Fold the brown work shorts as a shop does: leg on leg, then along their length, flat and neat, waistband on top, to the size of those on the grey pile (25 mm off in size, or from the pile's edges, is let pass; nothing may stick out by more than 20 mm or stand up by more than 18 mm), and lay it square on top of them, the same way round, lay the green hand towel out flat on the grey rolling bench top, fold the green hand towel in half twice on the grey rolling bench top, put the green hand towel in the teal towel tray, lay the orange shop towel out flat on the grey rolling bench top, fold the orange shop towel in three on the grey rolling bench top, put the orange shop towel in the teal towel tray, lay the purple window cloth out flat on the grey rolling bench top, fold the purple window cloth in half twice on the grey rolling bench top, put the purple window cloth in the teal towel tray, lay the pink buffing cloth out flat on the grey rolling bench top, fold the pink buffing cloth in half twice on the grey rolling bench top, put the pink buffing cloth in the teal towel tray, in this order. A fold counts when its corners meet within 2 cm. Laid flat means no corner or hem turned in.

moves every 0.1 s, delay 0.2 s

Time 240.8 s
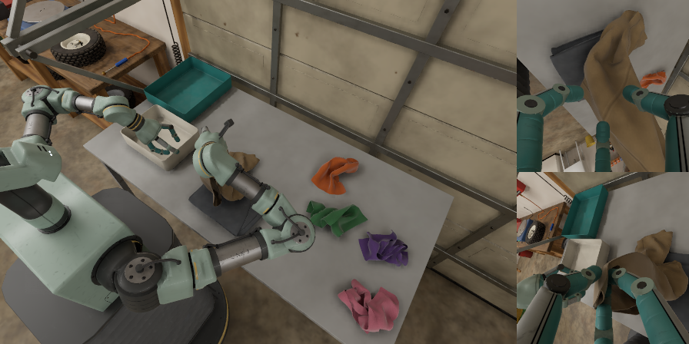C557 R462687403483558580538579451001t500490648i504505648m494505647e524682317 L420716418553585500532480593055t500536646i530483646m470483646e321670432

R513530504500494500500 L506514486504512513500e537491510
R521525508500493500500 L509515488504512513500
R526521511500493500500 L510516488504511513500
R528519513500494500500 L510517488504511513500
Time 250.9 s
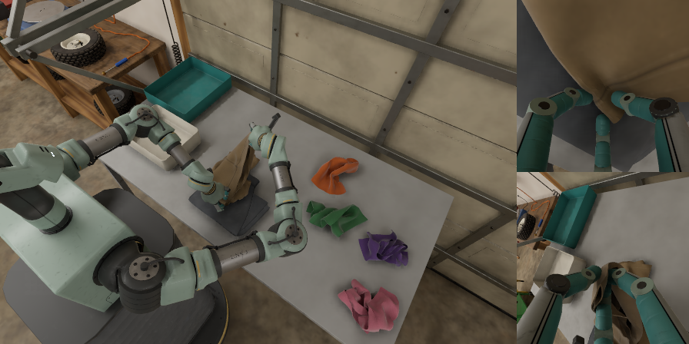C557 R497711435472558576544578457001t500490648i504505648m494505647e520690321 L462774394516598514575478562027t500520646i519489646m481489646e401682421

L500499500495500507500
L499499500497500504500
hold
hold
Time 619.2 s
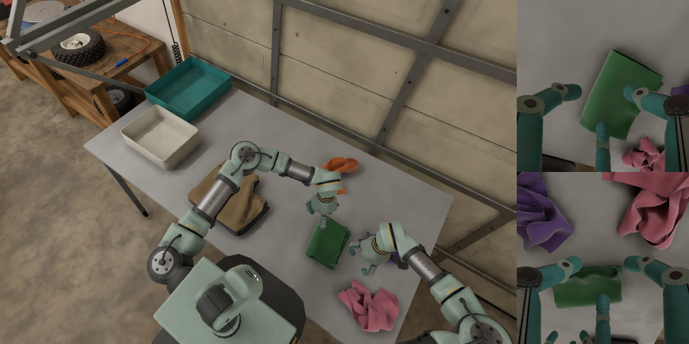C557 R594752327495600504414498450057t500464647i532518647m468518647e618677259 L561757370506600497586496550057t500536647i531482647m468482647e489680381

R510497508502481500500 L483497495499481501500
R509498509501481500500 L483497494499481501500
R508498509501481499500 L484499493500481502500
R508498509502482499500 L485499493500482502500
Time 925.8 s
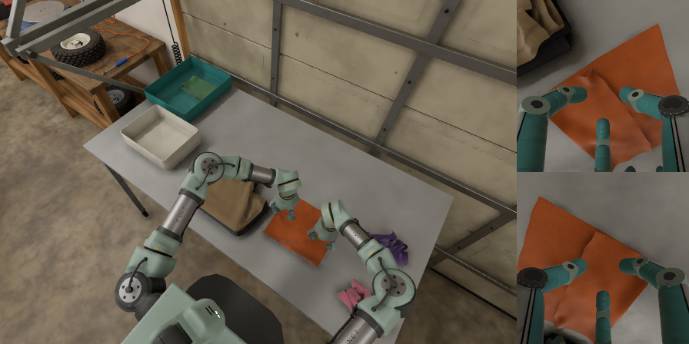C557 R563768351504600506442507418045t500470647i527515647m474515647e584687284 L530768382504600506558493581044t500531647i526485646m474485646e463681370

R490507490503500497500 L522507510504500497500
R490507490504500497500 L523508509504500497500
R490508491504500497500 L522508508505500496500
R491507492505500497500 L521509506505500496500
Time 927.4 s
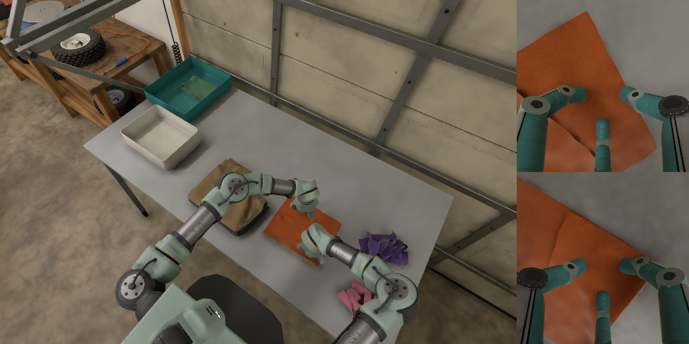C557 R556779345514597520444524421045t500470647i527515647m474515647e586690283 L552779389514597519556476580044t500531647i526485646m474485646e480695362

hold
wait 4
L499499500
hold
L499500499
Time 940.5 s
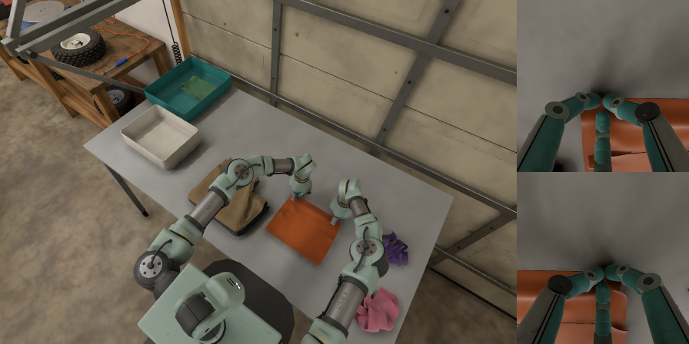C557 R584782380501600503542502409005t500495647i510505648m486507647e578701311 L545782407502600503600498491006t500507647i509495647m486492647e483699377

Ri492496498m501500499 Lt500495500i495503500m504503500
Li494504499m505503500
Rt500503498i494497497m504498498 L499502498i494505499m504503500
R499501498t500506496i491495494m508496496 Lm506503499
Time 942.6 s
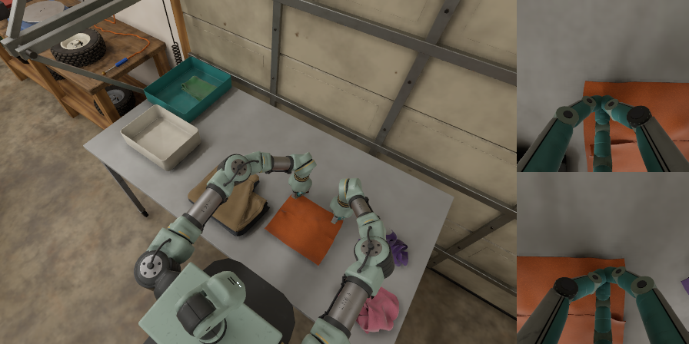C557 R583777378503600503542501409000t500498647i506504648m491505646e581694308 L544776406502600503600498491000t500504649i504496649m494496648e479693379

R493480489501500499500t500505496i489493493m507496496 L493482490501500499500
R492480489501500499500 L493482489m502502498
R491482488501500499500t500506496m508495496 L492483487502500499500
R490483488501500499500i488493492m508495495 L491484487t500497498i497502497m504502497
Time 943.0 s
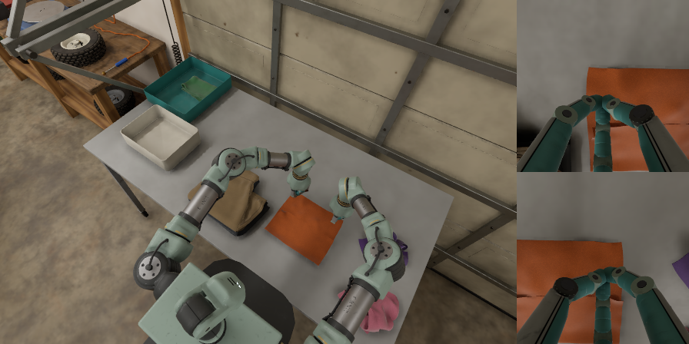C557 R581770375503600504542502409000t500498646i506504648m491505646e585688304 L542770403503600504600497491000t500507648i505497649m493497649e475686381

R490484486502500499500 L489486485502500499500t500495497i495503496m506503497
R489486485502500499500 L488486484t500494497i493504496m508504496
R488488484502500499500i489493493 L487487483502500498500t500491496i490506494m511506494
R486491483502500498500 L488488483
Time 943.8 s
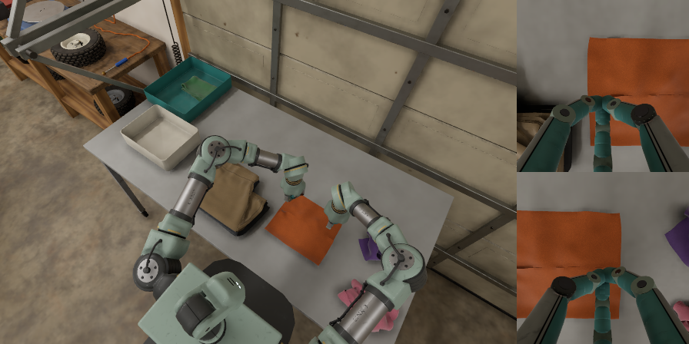C557 R573761365507599509542505409000t500497646i505504647m491504645e590677296 L534761392506599508599495490000t500506647i505497647m494496647e464675383

R488499482502500499500 L486497481503500498500i493505495m508505495
R487500482503500498500 L487499481503500498500t500494497i493505496m508505496
R487503482503500498500 L488502482503500498500i494504496m507504496
R487505482503500498500 L489505484503500498500
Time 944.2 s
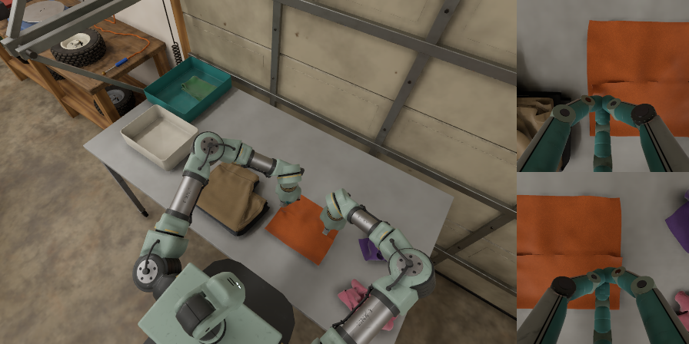C557 R569760359508599512542507410000t500497646i505504647m491504645e592675292 L530760386508599512599493490000t500506648i505497647m494496648e460672383

R488507482503500498500 L489507484503500497500
R488507482503500497500 L488508484503500498500i493505496m508505496
R488508482503500497500 L488509484503500498500
R488510484503500498500 L488509485503500498500
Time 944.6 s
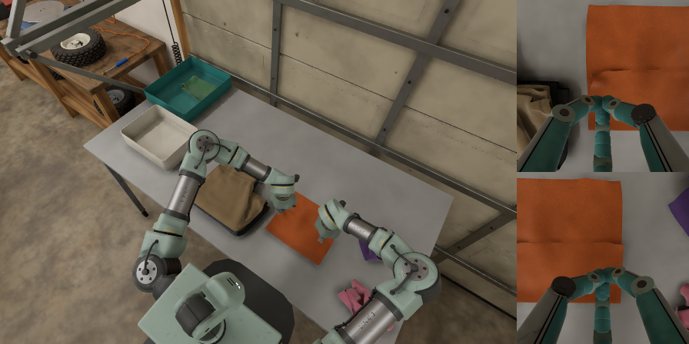C557 R565762353511598516542510410000t500497646i505504647m491504645e594675290 L526762380511598516599490490000t500506648i505496647m494496648e458672384

R491511486503500498500 L489510487503500498500i494504496m507504496
R493511489 L491510488502500498500t500495497
R495509491502500499500 L493509491
R496507494 L495507493501500499500t500494497i493505496m508505496
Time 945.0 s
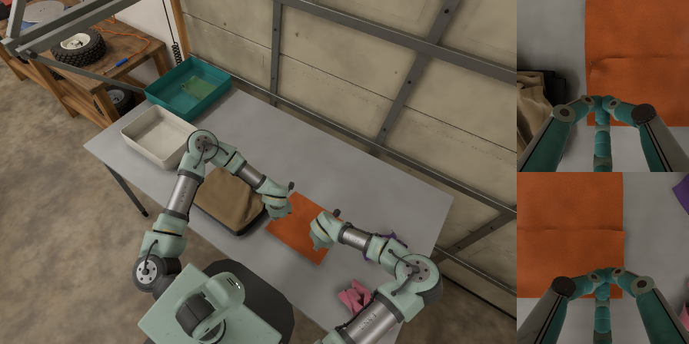C557 R561766348514597520542512410000t500497646i505504647m491504645e595676290 L522766375514597520599488489000t500506648i505496648m494496648e457673384

R497504496 Lt500492496i491506495m509506494
L498501497
R499499499 Lt500493497i492505496m509505495
Li492505495
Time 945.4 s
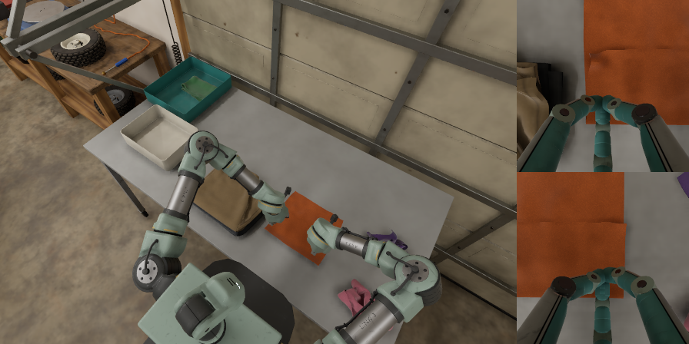C557 R560769346515597521543513410000t500497646i505504647m491504645e595678290 L521769373515597521599487489000t500506647i505497647m494497648e457674385

Li493505495m508505495
L500498499t500494497i494504496m507504496
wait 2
R500499500500500499500
Li493505496m508505496
hold
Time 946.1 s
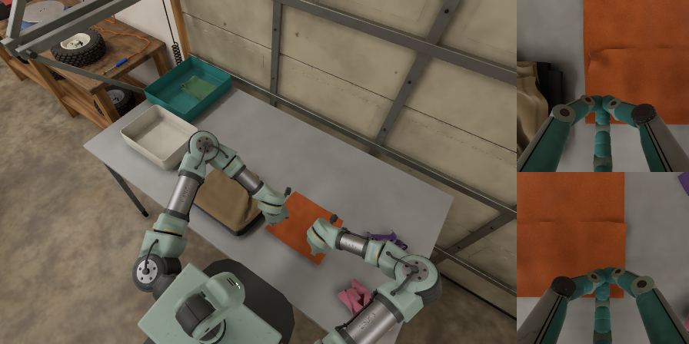C557 R560769346515597521543513410000t500497646i505504647m491504645e595678290 L521769373515597521599487489000t500506648i505497647m494496648e458674385

L499499499
Li494504496m507504496
Lt500495497m506504496
hold
Lt500494497i493504496m508504496
Lt500492496i491506494m510506494
hold
Li491506495
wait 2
Li492505495m509505495
Lt500493497
hold
Li493505495m508505495
Lt500494497i494504496m507504496
hold
Li493505496m508505496
Lt500493497
hold
Lt500494497i494504496m507504496
Lt500495497i495503497m505503496
hold
Lt500494497i494504496m507505496
Lt500492496i491506494m510506494
Lm511506494
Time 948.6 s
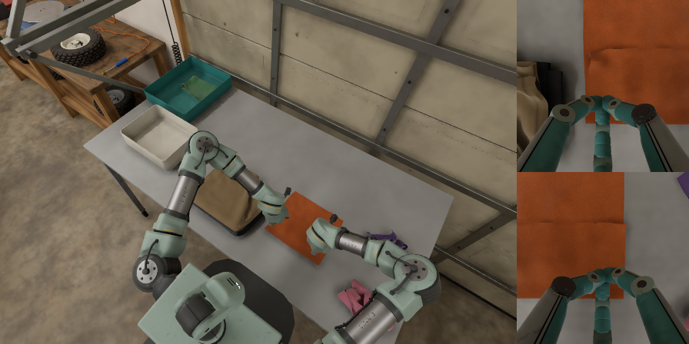C557 R560769346515597521543512410000t500497646i505504647m491504645e595678291 L521769373515597521599487489000t500506647i504497647m494496647e457674385

Lm510506494
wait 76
R502497504499500501500 L503498504
R505496509t500501498i494496495m504499497 L508496509499500501500t500498497i497503496m505503496e504499498
R510495517498500502500t500484501i510505499m491506501 L513497516497500502500t500514500i511494500m490495499
R514496522497499503500t500474501i524513500m479513502 L517498520496500503500t500524500i525487500m476487500
R520496528495499504500t500472501i526515500m477514502 L520499526496500503500t500526500i527485500m474485500
R523498530495500504500t500479500 L522499530495500503500t500520499i520489500
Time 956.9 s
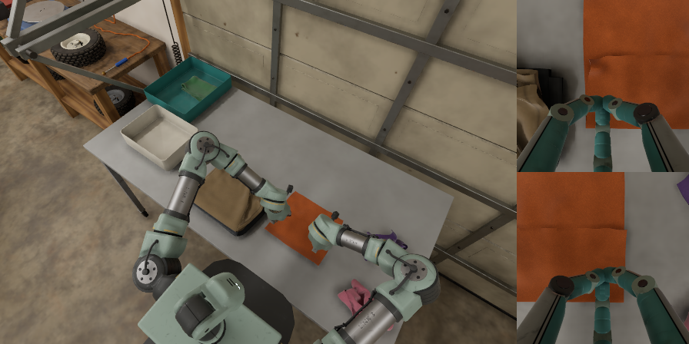C557 R562768350514597519542511410007t500489646i509505646m488507645e594678291 L524768377513597519599489490006t500512647i508495646m491495646e459675384

R524498531495500504500 L523498532495500503500
R523499531495500504500 L524498533495500503500t500505500
R522500532496500504500 L525499532496500503500
R522503531496500503500 L524502533496500503500
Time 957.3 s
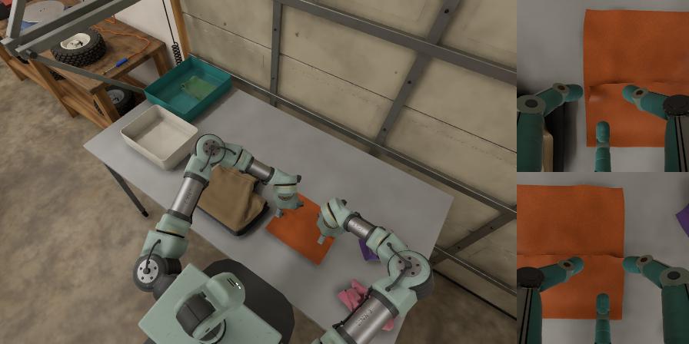C557 R571768361508599512542508410057t500464647i532518647m468518647e592682296 L532768388509599512599492490058t500537646i532482647m468482647e465679384

R522506531497500503500 L524506532496500503500
R521510530496500502500 L524510530497500503500
R518514527497500502500 L522515526497500502500
R514516522498500501500 L519517522498500501500
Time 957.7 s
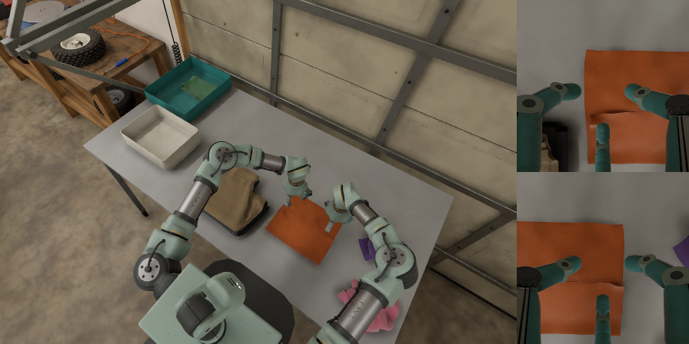C557 R578769372504600507542505409059t500463647i533518646m467519647e587686302 L540769399505600507599496491059t500538647i533481647m467481646e472684382

R510515514499500501500 L512515516499500501500
R506512508 L507511509
R503506503 L502506503
hold
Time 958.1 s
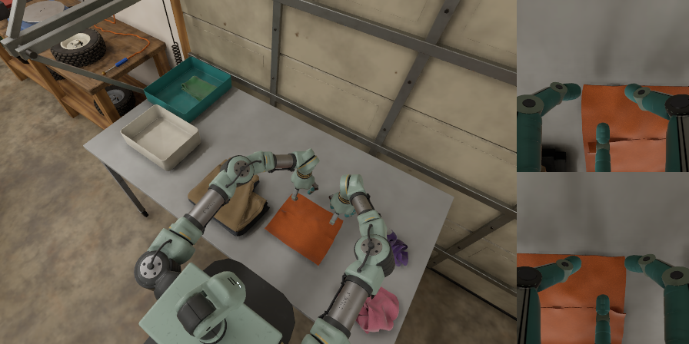C557 R584776381501600503542502409059t500463647i533518646m467519647e578697311 L548776409502600503600498491059t500538647i533481647m467481646e486697375

hold
L498498499500500500500
hold
hold
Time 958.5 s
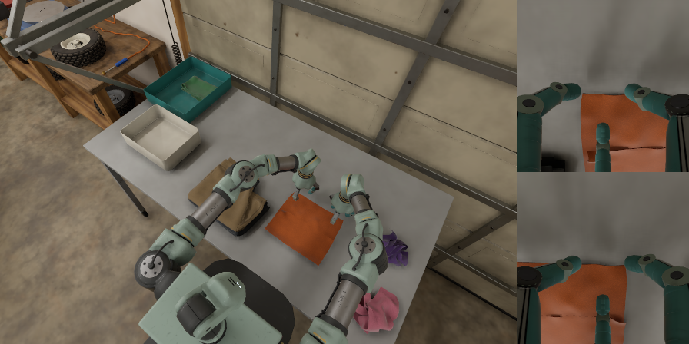C557 R584777382502600503542502409059t500463647i533518646m467519647e577698312 L548778409502600503600498491059t500538647i533481647m467481646e487698375

hold
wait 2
R499498497
R498498496
hold
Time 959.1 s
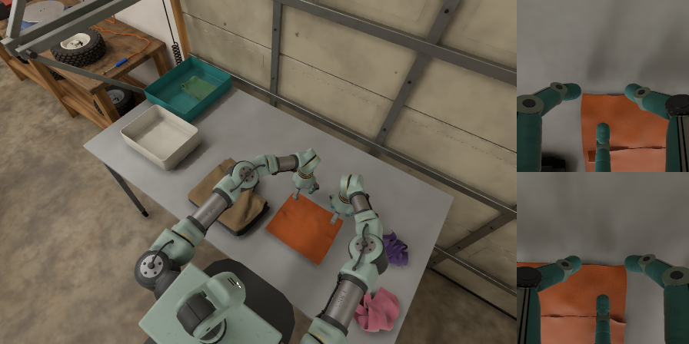C557 R584777382502600503542502409059t500463647i533518646m467519647e577698312 L548778409502600503600498491059t500538647i533481647m467481646e487698375

hold
hold
R499501498499500500500 L498500498
R499504498 L497502497
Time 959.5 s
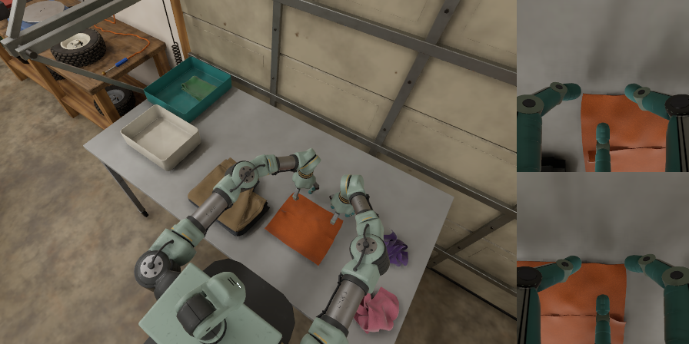C557 R584777382502600503542502409059t500463647i533518646m467519647e577698311 L548777409502600503600498491059t500538647i533481647m467481646e487698375

R498507497 L496505496
R499509497 L495506496
R499508497 L495506496
R500507498 L495504496
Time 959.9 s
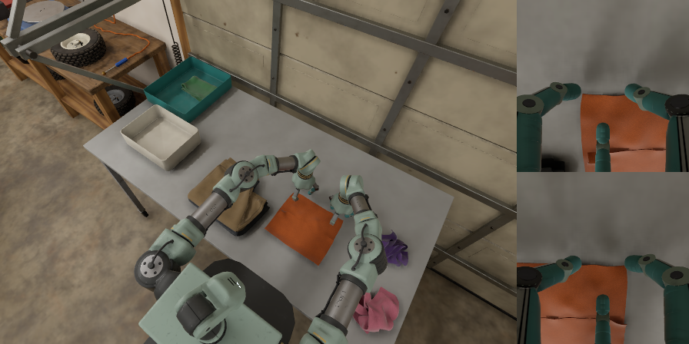C557 R584779382502600502542502409059t500463647i533518646m467519647e577700312 L548779409502600503600498491059t500538647i533481647m467481646e486699375

L496502497
hold
hold
hold
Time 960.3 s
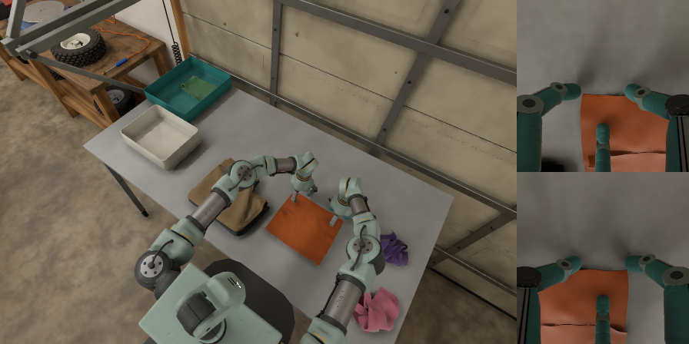C557 R584781382502600502542502409059t500463647i533518646m467519647e576702312 L547781408502600503600498491059t500538647i533481647m467481646e485699376

R499499498 L499499498
R499500498 L499500498
R499502498 L499502498
R499502498 L499502498
R499503497 L499502498
R499502498 L499502499
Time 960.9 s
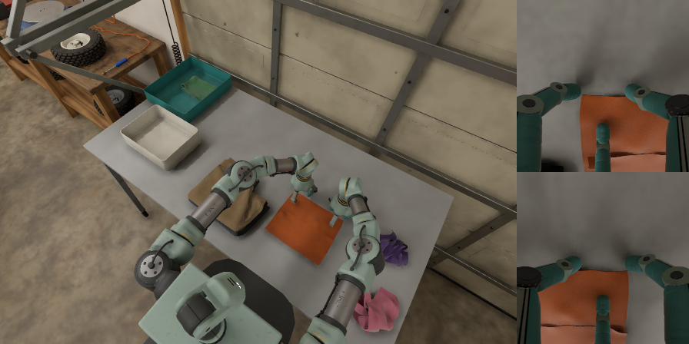C557 R584782382502600502542502409059t500463647i533518646m467519647e576702312 L547782408502600503600498491059t500538647i533481647m467481646e485700376

R499502498 L498503499
hold
L498502499m500500501
R499502498500500499500
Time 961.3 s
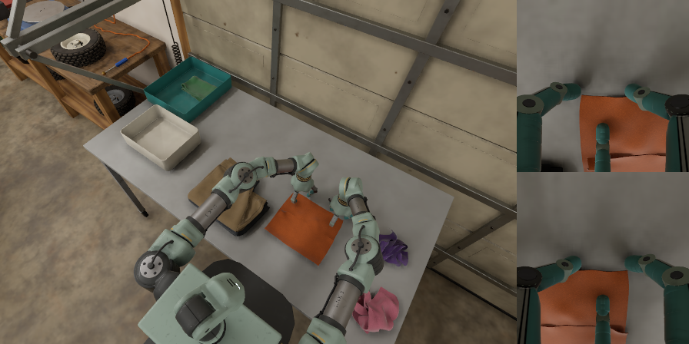C557 R584782382501600502542502409059t500463647i533518646m467519646e576702313 L547782408502600503600499491059t500538647i533481647m468481646e486701375

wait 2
Lm499499502
hold
Rt500506499i496498500m504498500 Lt500495500i496502500m503502501
L499502499m504502500
R499501499t500506500i496498500 L499501499t500495500i496502500
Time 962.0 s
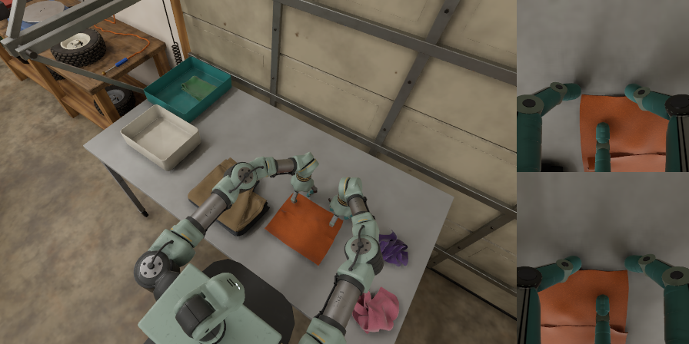C557 R584782381502600502542501409057t500464647i532518646m468518646e575702313 L547782408502600503600499491058t500537647i532482647m468482647e486701375

Rt500504500i496498500m504498500 Lt500495500i496502500m504502500
Rt500504500i496498500 Lt500495500i496502500m503502500
R499501498t500505500i496498500m503498501 Lt500495500i496502500m503502501
Ri496498500m503498501 Lt500495500i496502500m503502501
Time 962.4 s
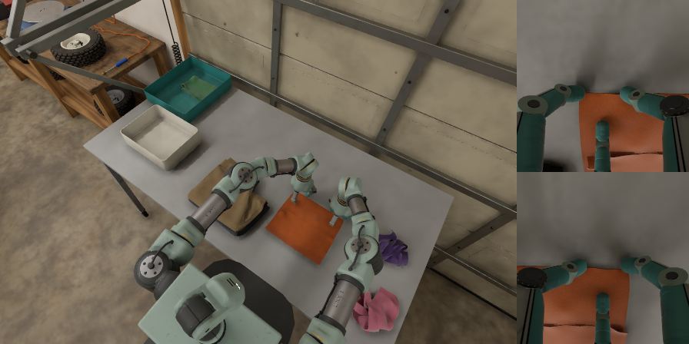C557 R584782382502600502542501409046t500471646i527516646m472516646e575702313 L547782408502600503600499491046t500530647i527484647m473484646e486701375

Rt500504500i496498500m503498501 Lt500495500i496502500m503502501
Rt500505500i496498500m503498500 Lt500495500i496503500m504502500
Ri496498500m504498500 Lt500495500i496503500m504503500
Rt500505500i496498500 Lt500495500i496503500m504503500
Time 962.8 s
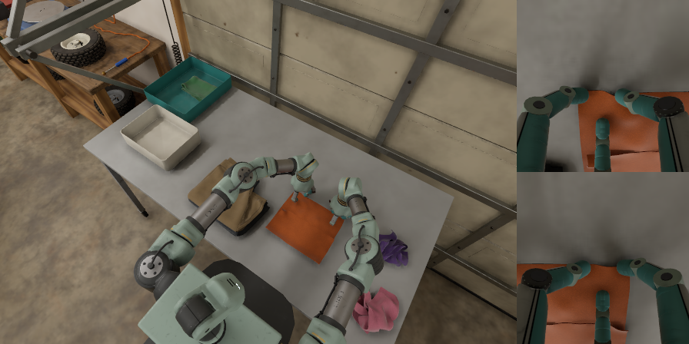C557 R584782381502600502542501409036t500476646i523513646m475514646e576702313 L547782408502600503600499491036t500524647i523487647m476486646e486701376

Rt500505500i496498500m503499501 L498501500t500495500i496502500
R499501498t500505500i496497500m503499501 Lt500495500i496502500m503502501
Rt500505500i496497500m503498501 Lt500495500i496502500m503502501
Rt500505500i496497500m504498500 Lt500495500i496502500m503502501
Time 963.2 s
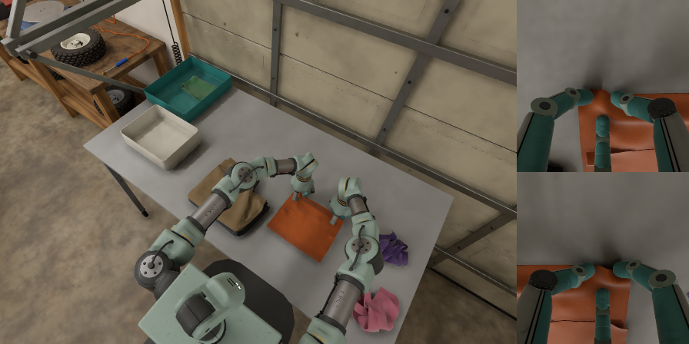C557 R584782382502600502542501409027t500482647i518511646m479512646e576702313 L547782408502600503600498491025t500518647i518490647m480489646e486701376

Rt500505500i496498500m504498500 Lt500495500i495502500m504502500
Rt500505500i496498500m504498500 Lt500495500i495502500m504502500
Rt500506500i496498500 Lt500494500i495503500m504502500
Rt500506499i496497500m504498500 Lt500494499i495503500m504502500
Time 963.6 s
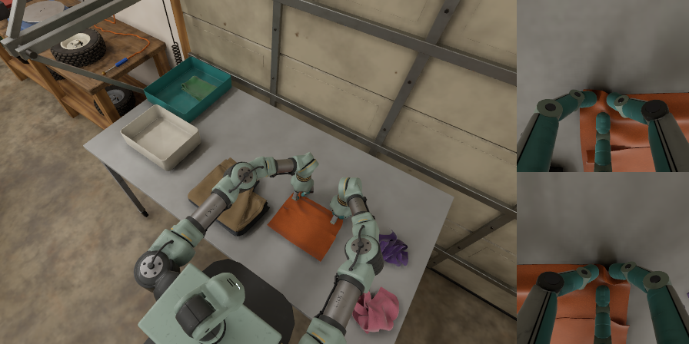C557 R584782382502600502542501409017t500486647i514508647m482510646e576702313 L547782408502600503600498491016t500513647i514492647m484491646e486701376

Rt500501499i495497500m504498500 Lt500499499i495503500m504502500
Ri495497500m504498500 Li495503499m504502500
Ri495497500m504497500 Li494504499m505503500
Ri494497500m504497500 Li494503499m505503500
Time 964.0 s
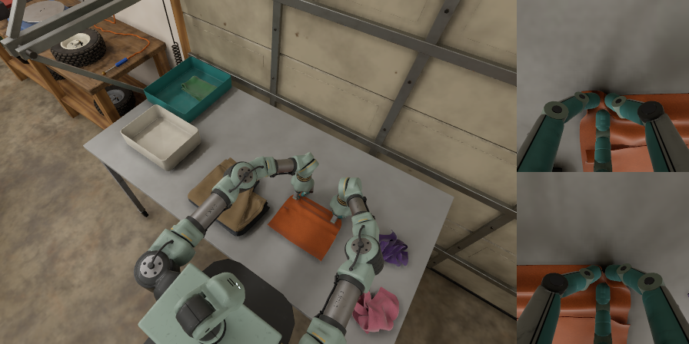C557 R584782382502600503542502409011t500488647i510505647m486508647e576702313 L547782408502600503600498491010t500513647i510494647m487493647e486701376

Rm505497500 L498501499i494503499m505503499
Ri495498499m506497500 Li493503499m504502499
R499502498i498500498m506497499 Li493504499m501500499
Rt500505498i492497496m506498497 Lt500496498i496503497m503502498
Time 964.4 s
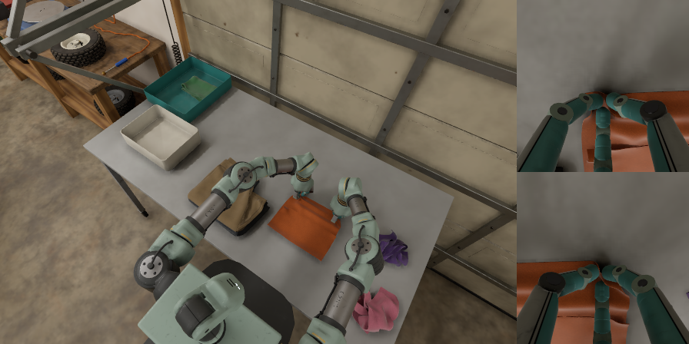C557 R584782382502600503542501409008t500486647i508503648m488506648e576702313 L547782408502600503600498491004t500513647i506496648m491495647e486701376

Rt500509496i488494493m509496494 Lt500492497i492505494m508504496
Rt500510495i485493492m511495493 Lt500489495i489507492m511506494
Rt500509496 Lt500490496
hold
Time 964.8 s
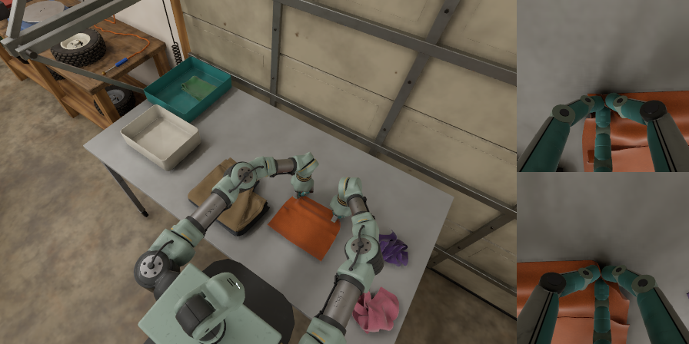C557 R584782382502600502542501409004t500488647i507503647m490503646e576702313 L547782408502600503600498491001t500512647i504496647m493496646e486701376

hold
R499498497 L498498498
R500495497 L498496498
R500490496 L497492498
R499486495 L496488497
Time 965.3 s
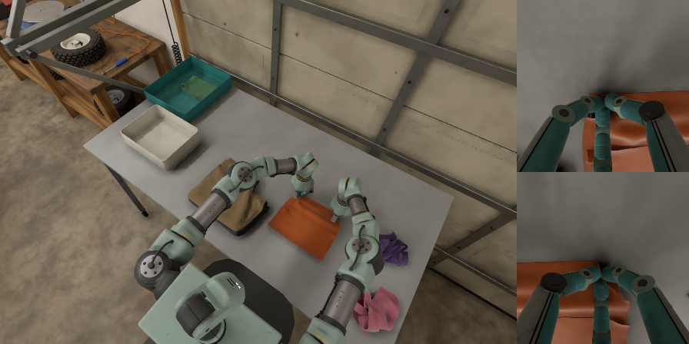C557 R584782382502600502542501409003t500489647i507503647m490503646e576702312 L547781408502600503600498491001t500511647i504496647m493496646e486700376

R498482494 L496483495
R496482493501500500500 L495480494
R496481493 L495480493
R495482492 L494481492
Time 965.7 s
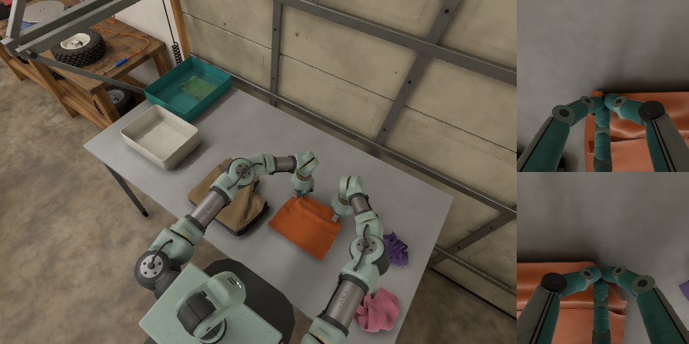C557 R584777381502600503542502409003t500489647i506503647m490502646e578697311 L546777407502600503600498491000t500511647i504496647m494496646e483696377

R494483492501500499500 L494483491501500500500
R493484491 L493484491501500499500
R493484489501500499500 L491486491501500499500
R492485488501500499500 L491486490501500499500
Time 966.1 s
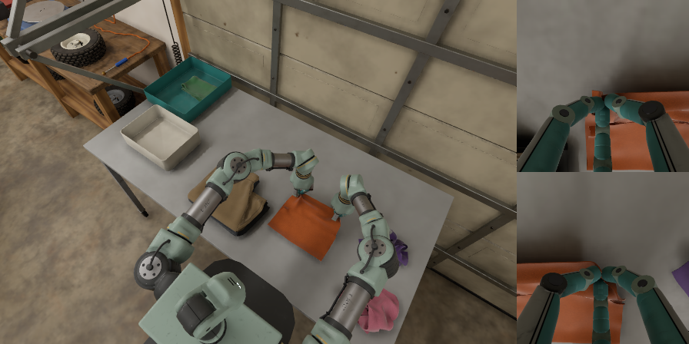C557 R582771378503600504542502409003t500489647i506503647m490502646e582691307 L545771405502600504600498491000t500511647i504496647m494496646e480689379

R492486488 L491486489501500499500
R491489487501500499500 L492486488502500499500
R491489487502500499500 L491488487502500499500
R490491486502500499500 L490490486502500499500
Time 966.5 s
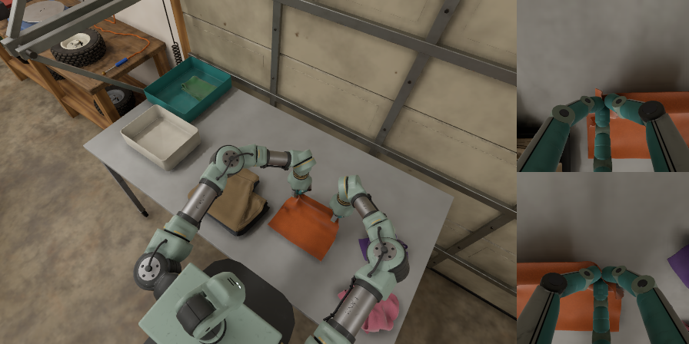C557 R580766374504600505542503409003t500489647i506503647m490502646e585686304 L542766401504600506599497490000t500511647i504496647m494496646e475684380

R489491486502500499500 L489491485502500499500
R489492486502500499500 L489491486502500498500
R488493485502500498500 L489492485
R489494485502500498500 L489493486502500498500
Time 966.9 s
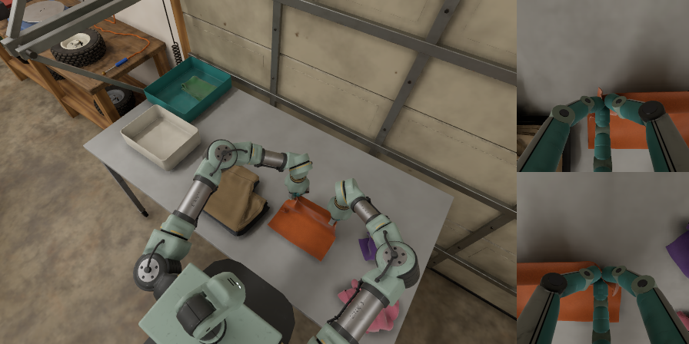C557 R576763370506600508542505410003t500489647i506503647m490502646e588682299 L539763396506599509599495490000t500511647i504496647m494496646e470679382

R489496484502500498500 L489496485502500498500
R489497483502500499500 L489498484503500498500
R489499483503500498500 L488500484
R489500484503500498500 L488501483503500499500
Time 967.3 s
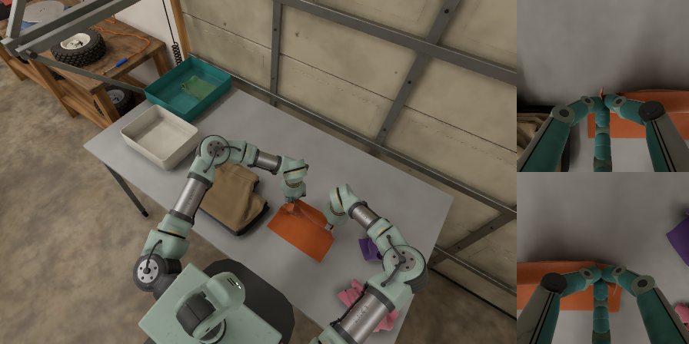C557 R572762364508599511542507410003t500489647i506503647m490502646e591678296 L535762392508599511599493490000t500511647i504496647m494496646e465676383

R489502484503501498500 L488503484503500498500
R489502484503500498500 L489503484503500498500
R489504485503500498500 L489504485503500498500
R489505486503500498500 L489504485503500498500
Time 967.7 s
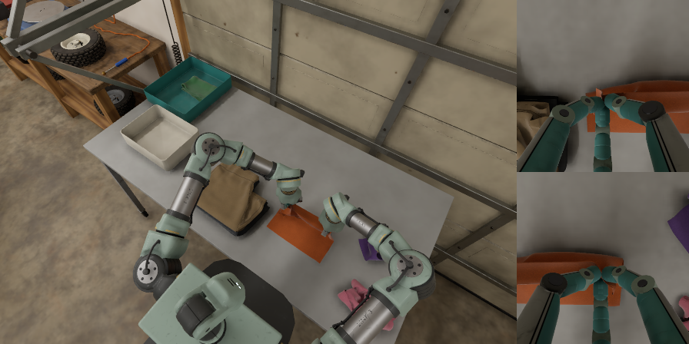C557 R569763359510598515542509410003t500489647i506503647m490502646e593677293 L531763386510598515599491490000t500511647i504496647m494496646e462674383

R490506486502500498500 L489506486503500498500
R491507486502500498500 L489508486502500498500
R492508487502500498500 L491510488502500498500
R493509488502500498500 L493510489502500498500
